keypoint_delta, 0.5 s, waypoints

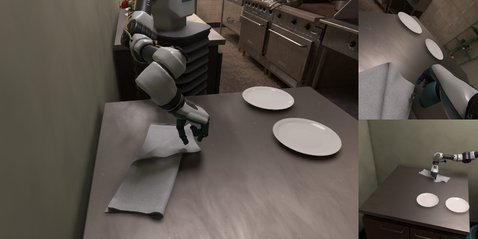R 39 441 580, 2 100 -5, 95 0 31, 15, tips 15 26 124, 15 68 125, 6 44 74, -10 40 66, -21 39 60. Camera 487, 0 54 84, 100 0 0

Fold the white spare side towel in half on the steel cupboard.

R501530495495500500503500504t500500500i500500500m500500500r500500499l501500500
